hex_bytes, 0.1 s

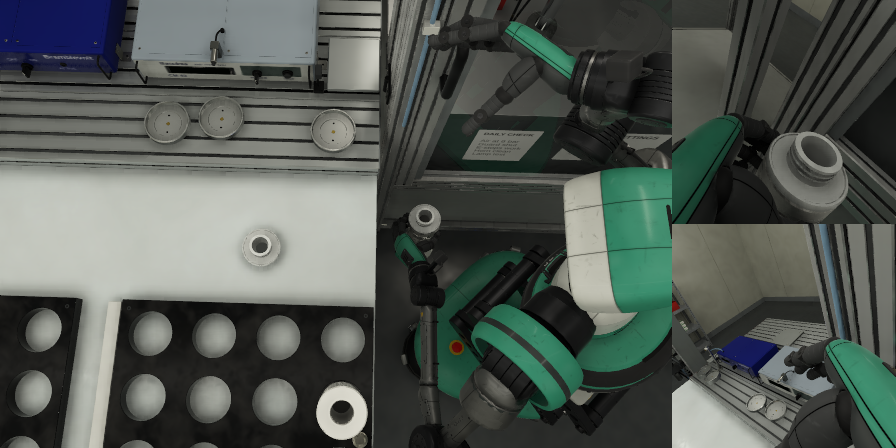R 144 607 335, -81 55 -20, -31 -11 94, 96, tips 15 -12 123, 21 106 124, 4 106 125, -13 107 122, -28 104 102. L 220 1385 350, 49 56 67, 84 -9 -53, 74, tips 16 -4 125, 21 -94 126, 4 -92 125, -12 -87 122, -27 -89 109. Camera 2061, 0 97 25, 100 0 0

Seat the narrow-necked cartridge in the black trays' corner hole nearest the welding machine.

80080080080080080000080080080080080080080080080080080080080080080081880F75C7E87FC866638800800800800800800800800800800800800800800800
